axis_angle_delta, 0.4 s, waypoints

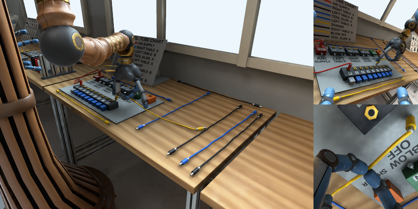R 370 -202 55, 0 0 -100, 100 6 0, 0, tips 0 -9 165, 116 0 177, 0 9 165, -116 0 177. L 122 297 244, 84 -55 2, -19 -26 95, 195, tips 0 110 179, 110 0 179, 0 -109 179, -109 0 179. Camera -220 -1006 505, 63 64 -44, 72 -70 0

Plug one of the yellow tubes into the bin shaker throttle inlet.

right position: 0.2 -1.9 -2.0; rotation: 0.18 -0.82 -0.54 0.1; thumb: 0.0 0.9 -0.7; index: 0.0 0.0 0.0; middle: 0.0 -1.3 -1.0; ring: 0.0 0.0 0.0
left position: 0.1 -0.1 0.0; rotation: -0.46 0.39 -0.80 0.1; thumb: 0.0 0.1 0.0; index: 0.0 0.0 0.0; middle: 0.0 0.0 0.0; ring: -0.1 0.0 0.0
